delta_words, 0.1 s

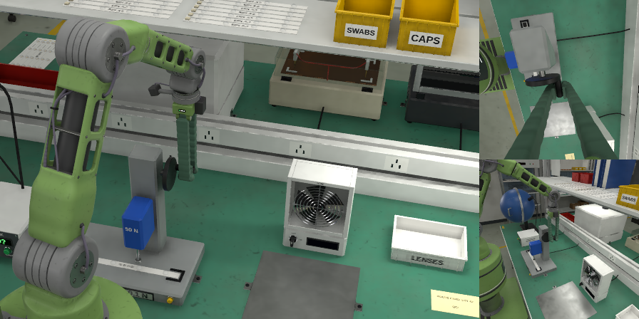R -111 1094 1499, 0 100 0, 24 0 97, 14. Camera 2210, 1 58 82, 100 -2 0

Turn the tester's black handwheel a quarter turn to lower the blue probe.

R down 2 away 2 tipaway 0 close 4
